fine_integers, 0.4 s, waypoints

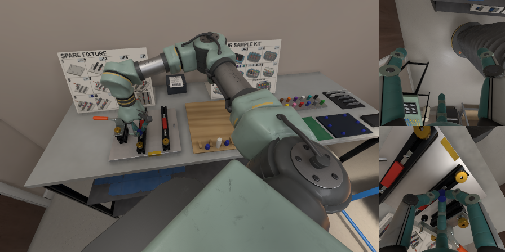R 504 -156 91, 0 0 -100, 28 96 0, 13, tips 0 -15 146, 14 8 146, -12 7 146. L 307 333 323, 0 0 -100, 0 -100 0, 142, tips 0 82 147, 71 -41 147, -71 -41 147. Base. Head -43 49. Camera 83 -52 552, 48 -45 -75, -68 -74 0
50384,-15569,9120,-4490,-31082,-44,1346,0,-1452,14588,1388,759,14564,-1196,699,14606,30710,33343,32313,31390,40,-12,14210,0,8201,14656,7109,-4105,14653,-7109,-4105,14653,0,0,0,-7440,8511

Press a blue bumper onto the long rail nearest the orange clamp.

50507,-15564,8882,-4608,-31061,11,100,0,-517,14114,190,146,13888,-58,-8,13919,30711,33268,32334,31399,39,6,14210,0,8202,14656,7110,-4105,14652,-7109,-4105,14653,-2,5,4,-7356,8510
